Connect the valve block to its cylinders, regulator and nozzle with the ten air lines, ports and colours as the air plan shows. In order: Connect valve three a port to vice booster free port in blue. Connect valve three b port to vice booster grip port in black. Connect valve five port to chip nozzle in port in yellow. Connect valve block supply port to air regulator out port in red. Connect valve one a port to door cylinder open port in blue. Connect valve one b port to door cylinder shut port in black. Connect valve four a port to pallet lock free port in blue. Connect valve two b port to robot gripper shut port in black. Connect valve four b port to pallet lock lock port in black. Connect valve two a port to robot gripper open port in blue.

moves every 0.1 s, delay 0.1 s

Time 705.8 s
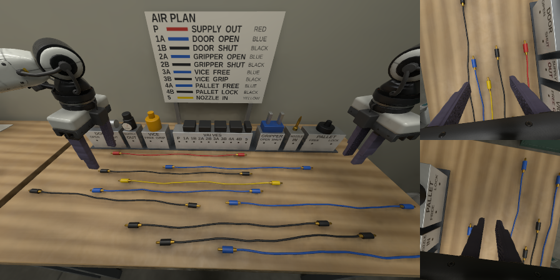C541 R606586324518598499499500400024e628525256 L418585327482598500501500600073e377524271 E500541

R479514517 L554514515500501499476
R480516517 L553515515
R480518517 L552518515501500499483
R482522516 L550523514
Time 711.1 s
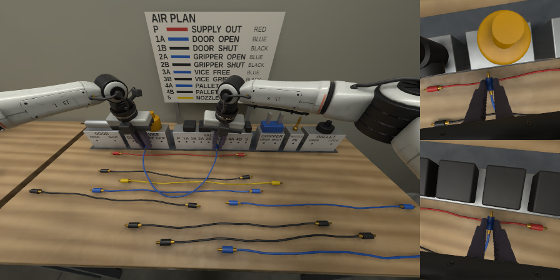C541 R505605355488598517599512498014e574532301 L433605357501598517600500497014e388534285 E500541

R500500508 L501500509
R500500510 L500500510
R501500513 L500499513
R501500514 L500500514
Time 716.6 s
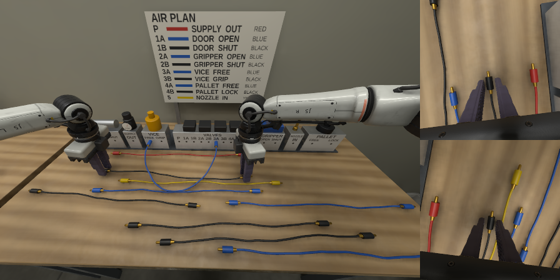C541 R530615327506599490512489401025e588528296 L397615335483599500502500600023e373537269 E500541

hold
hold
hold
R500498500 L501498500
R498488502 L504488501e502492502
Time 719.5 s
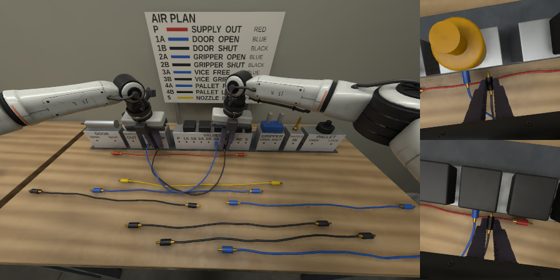C541 R513605355491599505600509498014e574533301 L445605356501598517600500497014e394534289 E500541

hold
hold
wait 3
R499500502 L501500503
R499500505500499500500 L502499506
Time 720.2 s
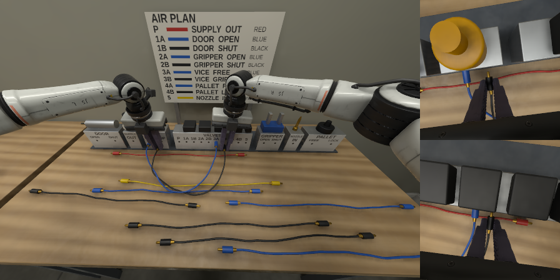C541 R513605355491599505600509498014e574533301 L445605356501598517600500498014e394534289 E500541

R500500507 L502500508
R500500508 L501500509
R500500510 L500500511
R500500513 L500499513
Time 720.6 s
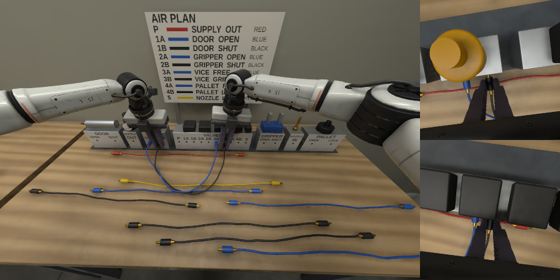C541 R512605358491600505600509498014e572534302 L445605360501599517600500498014e396534291 E500541

R500500514 L501500514
R500500515 L501500515
hold
R500500509 L500500509
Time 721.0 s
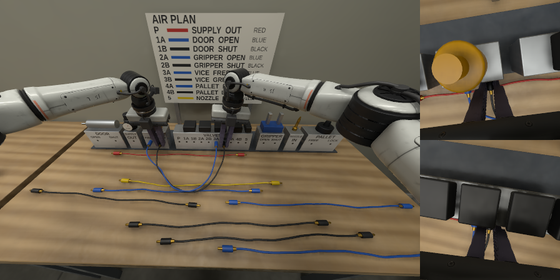C540 R512605360492600503600508498014e568535303 L445605363500599515600500498014e400535294 E500541

R500500504 L500500504
R500500499 L500500499
R500500498 L500500498
R500500498 L500499498
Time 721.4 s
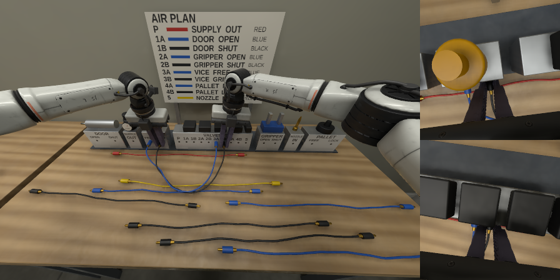C541 R512605359491599505600509498014e570534302 L445605361501598517600500498014e398535291 E500541

R500500498499500500500
hold
hold
R500500498500500500510 L500499498499500500510
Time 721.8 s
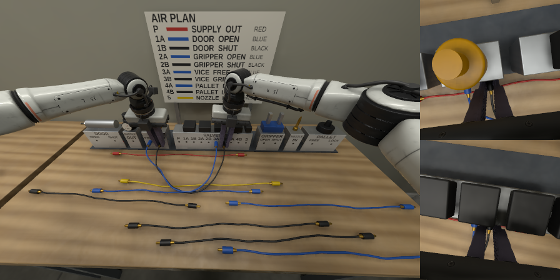C541 R512605359491599505600509498014e571534302 L445605361501598518600500498014e397534291 E500541

R500500498500500500505 L500499498499500500505
hold
hold
hold
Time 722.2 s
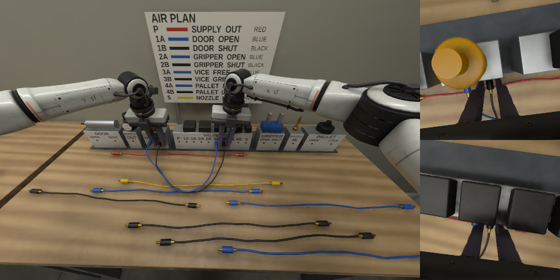C541 R512605359491599505600509498024e571534302 L445605361501599517600500497022e398535292 E500541

hold
R501498500 L500499500
R501490499 L500491498
R502481498500501500500 L500481495500499500500
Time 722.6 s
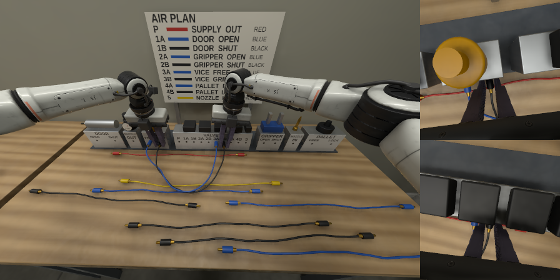C541 R513604359491599505600509498019e571534302 L445605361501599517600500498019e397534291 E500541

R506478490500507499500 L498477488500493500500
R510479482501515499500 L495478480500486500500
R514483479501521499500e523481491 L493483478500480500500e489486490
R516487479501525498500 L492488479500476500500
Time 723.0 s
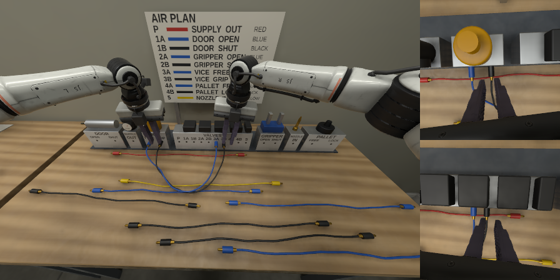C541 R516595354493599508598508483019e576528300 L444595355498598517599499512019e394530289 E500541

R519492479501526498500 L491492479500475500500
R522494478501526498503 L489494478499475500503
R524496477500526498500 L488496477499475500500
R525498477500526497500 L487498477499475500500
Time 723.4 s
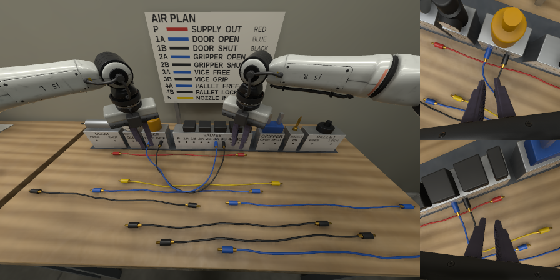C541 R525591344500599511584506446020e586522295 L440592345492598516587499548019e390526285 E500541

R526501477500526497500 L486501477499475500500
R527503477499526498500 L486503478500475500500
R527505477499526498500e517495488 L486505479500475501500
R526507478499526497500e514495489 L487507480499475501500e492499492
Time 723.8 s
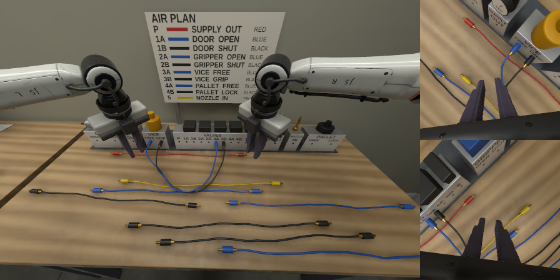C541 R535592335507599511561504421022e595519290 L434592336488598512567499575022e385526280 E500541

R525509480499526497503 L487509481499475500503e492501492
R524511482499526497500 L487510483500475500500e492502492
R522514484498526497500 L488514484500475500500
R520517486498524498500 L489517487500476500500
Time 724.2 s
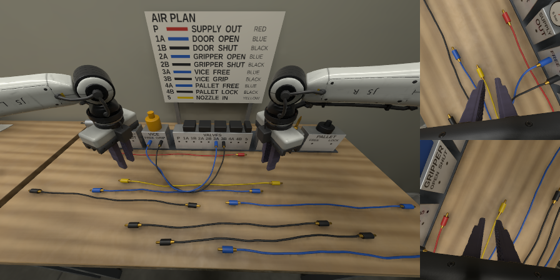C541 R547596325515599505520502402024e601518286 L428596327483598506529499596022e381526276 E500541

R517522488499516499500 L489522491499483500500
R513524492500508499500 L491524493499492500500
R508516495499504499500 L495516496
R502505499
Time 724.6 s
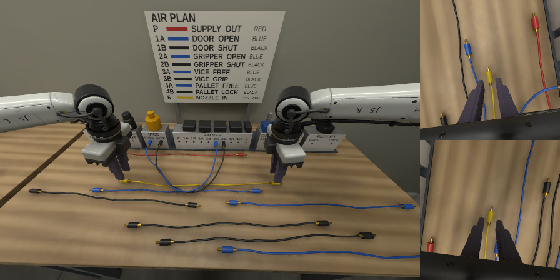C541 R554605321517598500499500400025e606522284 L423605323483598501508500600025e378530274 E500541

L500500500500500500500
hold
R500501500 L500501500
R501509501 L498509501500499500500
R502517502 L497517501500498500500
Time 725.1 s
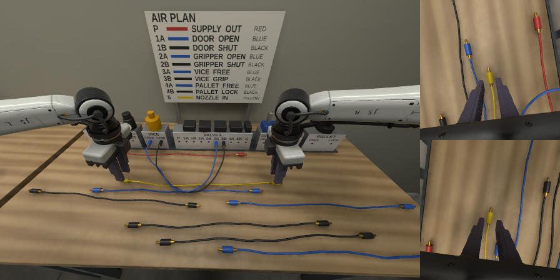C541 R554606321517598499499500400025e606522284 L423606323483598501508500600025e378531274 E500541

R503520501 L496520501
R503518500 L497518500
R502512500 L498512500
R502507500501500500475 L499507500501500500475
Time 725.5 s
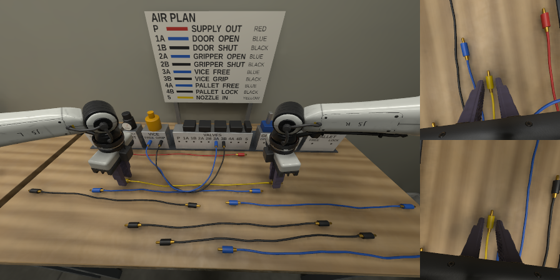C541 R555614321517598499499499400025e606526285 L422614323482598501506500600025e378534274 E500541

L499503500
R500501500 L499501500500500500500
L500500500
hold
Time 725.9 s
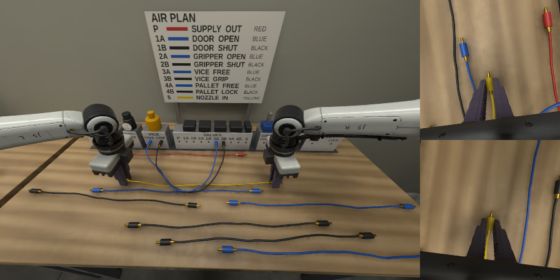C541 R556616321517598500499500400014e606527285 L421616323483598502506500600014e378535274 E500541

hold
R499498500 L501498500
R496487500e497491500 L502487500
R495473500e497485498 L506474498
R500459498e503481492 L514460491
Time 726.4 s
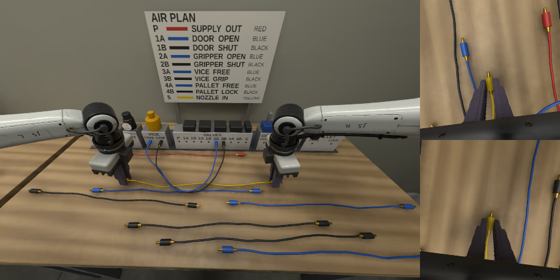C541 R555613321517598500499500400014e606525285 L422613323482598501506500600014e378534274 E500541

R508452495e509481486 L522453483
R517459493e514486482 L533461473
R525471493e518493479 L543474467
R529482496e518498480 L550484468e525482520
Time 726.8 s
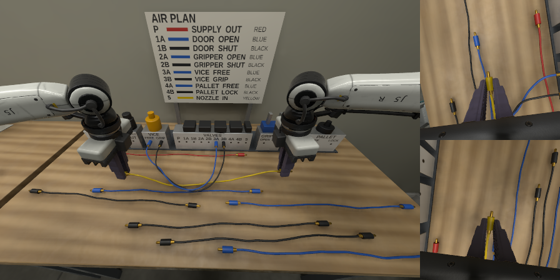C541 R557597320517599501499501400014e610518279 L429598318483598502506499600014e380527275 E500541

R529488498 L555489473e534482526
R527492501 L559493480e543485530
R525495504499498500500 L562495487500502499500e549487530
R522497507499490500500 L561496494502510499500e551490526
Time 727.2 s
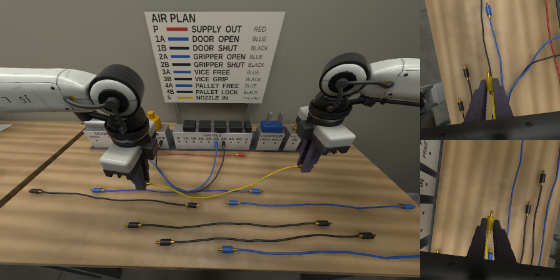C541 R570589318517599500499500400014e617518271 L455590304482598502506499600014e394519286 E500541

R519498510500481500500 L559497500504519498500e548493520
R515499511500475499500 L555499507505524497500e543497515
R513500513500473499500 L552499513505526497500e537501512
R511502514500473500500 L550500518505527496500e533503509
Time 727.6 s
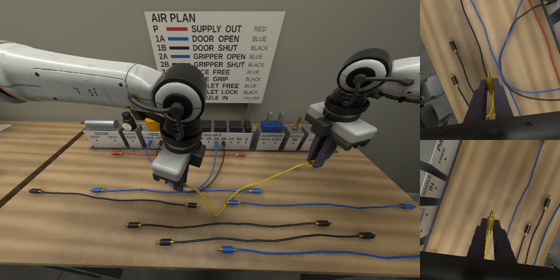C541 R579588322517599503524499403014e621520267 L481589304484598511531495595014e416515295 E500541

R510503515500473500500 L549502522506527496500e528504507
R509503517500473499500 L547502526506527495500
R507504518500473499500 L544503530505527495500
R505505519500473500500 L541504534504526495500
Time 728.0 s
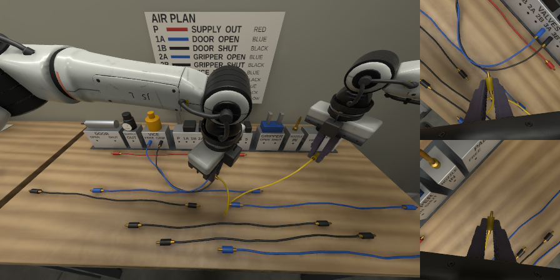C541 R584589329515598509561499421014e622523265 L502589313496597522566486574014e430517299 E500541

R504505519500473500500 L538505536504526494500
R504506519500473500500 L534506537504527493500
R503506519500472499500 L530507537503527493500
R502507519500472499500 L526508536503527493500
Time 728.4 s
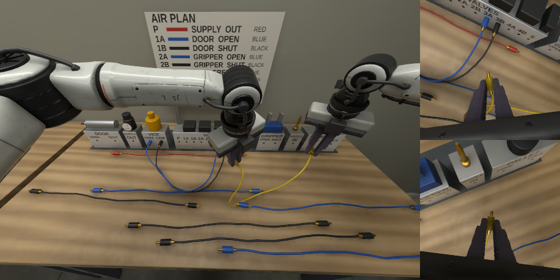C541 R586592337510599514588498452014e622525266 L520591328514596525588477542014e436524301 E500541

R501509519500474499500 L523510536502526493500
R501514521501478500500e494503510 L522515539502522494500
R501520523501483500500 L521520541501517496500
R501524521501490500500 L517524533501509497500
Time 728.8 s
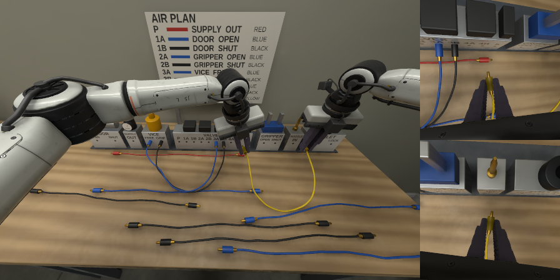C541 R586596346505599517599497489014e621527270 L531596344531593518594468506014e441535303 E500541

R501525516 L512525523
R501515509 L505516513
hold
R500499500
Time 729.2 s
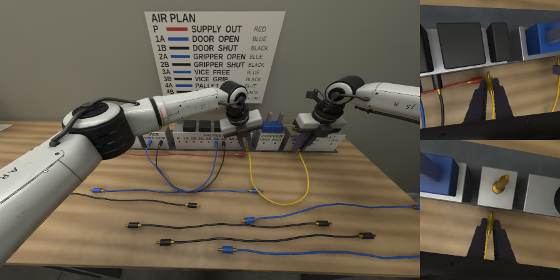C541 R587605353503598517600497498014e618530274 L537605354535592516594465498014e450542302 E500541

hold
R500500500
hold
R500500501499500500500 L500500502
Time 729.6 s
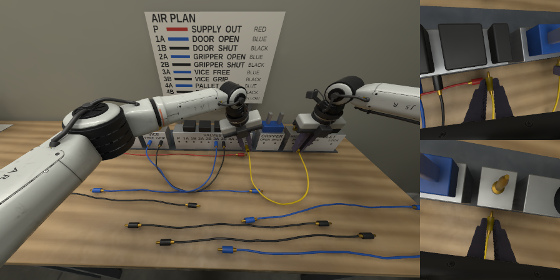C541 R587605353503598518600497498014e618530274 L536605354535592517594465498014e450542302 E500541

R500500503499499500500 L501500505500501500500
R499500506 L502500507
R500500508 L501500508
R500499509 L500500510
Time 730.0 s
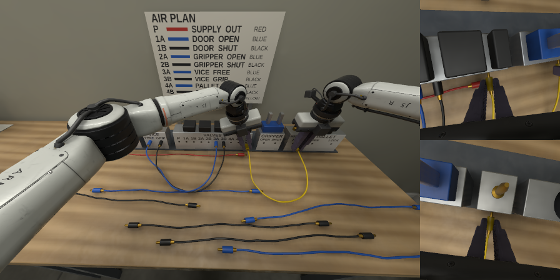C541 R587605355503599517600497498014e617530276 L537605357535592516594465497014e452542302 E500541

R500499512 L500500512
R501500514 L500500514
R501500514 L500500515
R501500514 L501500515
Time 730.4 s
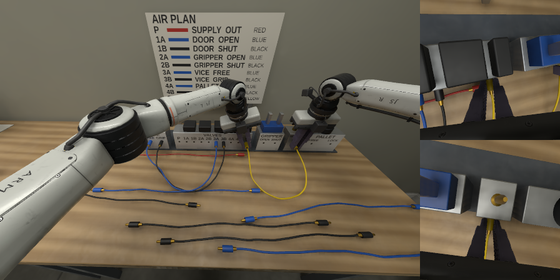C540 R587605358503599515600497499014e614531280 L537605360534593514594466497014e457543302 E500541

hold
R501500507 L500500507
R500500501 L500500501
R500500498 L500500498
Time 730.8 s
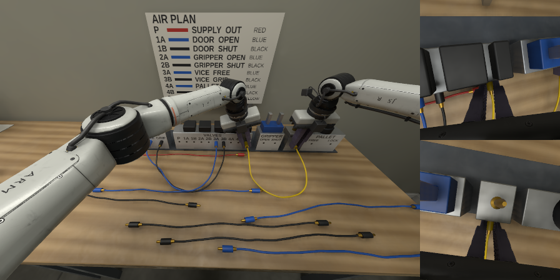C541 R587605359503599515600497499014e613531280 L537605360534593515594466497014e458543301 E500541

hold
hold
hold
hold
R500499498499500500510 L500500498500500500510
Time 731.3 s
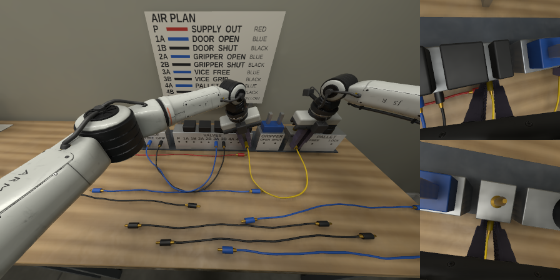C541 R587605358503599517600497498014e615530278 L537605359535592517594465497014e455542301 E500541

R500499498499500500505 L500500498500500500505
hold
hold
hold
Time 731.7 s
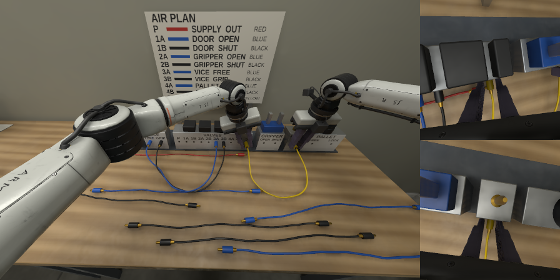C541 R587605358503599516600497499024e615530278 L537605359535592517594465497024e454543301 E500541

hold
hold
hold
hold
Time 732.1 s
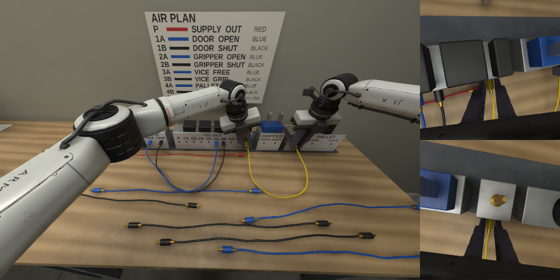C541 R587605358503599516600497498019e615530278 L537605359535592517594465497019e454543301 E500541

hold
R500495499 L498495500
R500486498 L495486498
R496479494500504500500 L485480494500496501500
R490478489500511500500 L471479489499489502500
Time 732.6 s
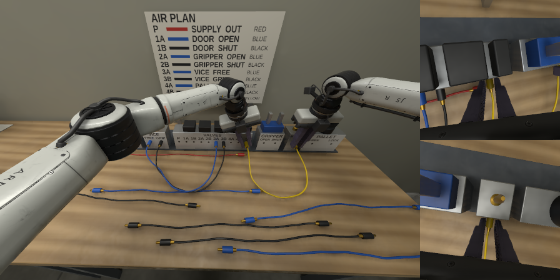C541 R587602357503599516600497498019e615529277 L536602359535592517594465497019e453541301 E500541

R483480489500517501500e497486499 L458481489499483503500
R478485491499522501500 L447486491498478504500
R475490494499524501500 L440491494497476504500
R474493497499523502500 L437494496497477503500
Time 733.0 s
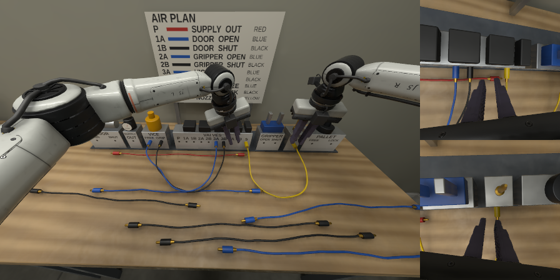C541 R580594353506599515597498475019e613524278 L519594355526594523593469520019e435533303 E500541

R473494498500521502500 L436495497497479503500
R473496499500520501500 L435497498497480503500
R473498499500519501503 L435498499497481503503e460492486
R473499500500518502500 L435500500497481502500e463493485
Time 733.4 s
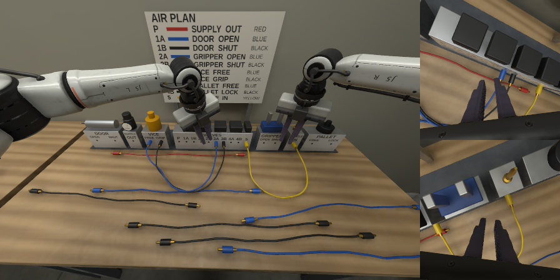C541 R568591352508599512583500444019e607521283 L491592353514595527582473550019e415529299 E500541

R473499501500518502500 L436500500497482502500
R472500501500518501500 L436502501497482502500
R472502501500517501500 L437503501497482502500
R473503502501517501500 L437503501496482502500
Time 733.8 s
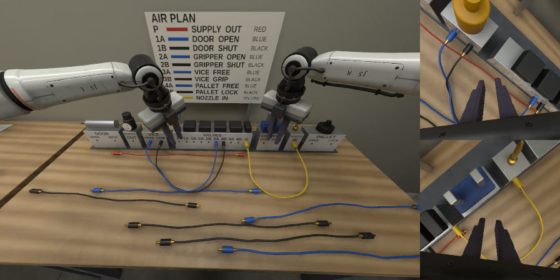C541 R558591352509599510567501426022e599520288 L466592353506596526568477569022e399528291 E500541

R474503502501518501500e478496510 L437504502496482502500
R473504502501519502500 L438505502497481501500
R473505503501520502503 L438507502497480501503e481502484
R474507503501521501500 L438509503497479501500e485502487
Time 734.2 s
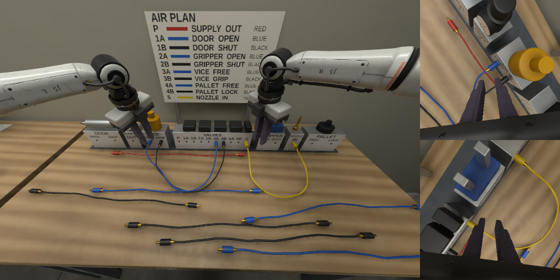C541 R544592353511599508541503409022e589518293 L435593354496598521543482589022e388529283 E500541

R475510503501522501500 L439512504496478501500e489505490
R476513503501523501500 L440516503496477501500e492507493
R480515503501518501500 L450519503497482500500
R487517503501509501500 L465521504499490500500
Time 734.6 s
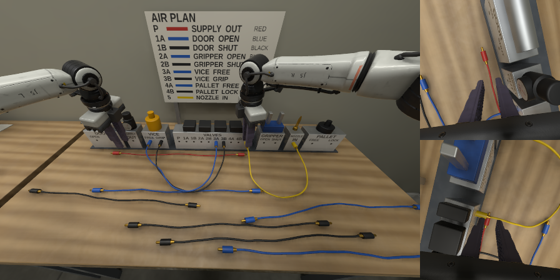C541 R533596354511599505508504400025e578520298 L408599355490599513511488599025e382531279 E500541

R494513502501503500500 L480517503
R498507501 L492507501
R500501500
hold
